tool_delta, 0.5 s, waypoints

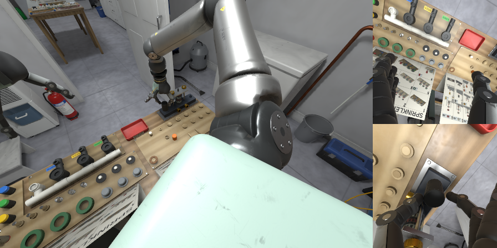R -126 537 574, 0 100 0, -96 0 29, 39, tips 0 -29 145, 23 100 131, 0 27 146, -23 102 129. L -387 259 250, 0 100 0, 54 0 84, 126, tips 0 76 145, 23 -74 147, 0 -74 147, -23 -74 147. Camera 622, 0 79 62, 100 0 0

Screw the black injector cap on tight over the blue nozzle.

R501500500500500500476t500516496i500494505m500478494r500493506 L500500500
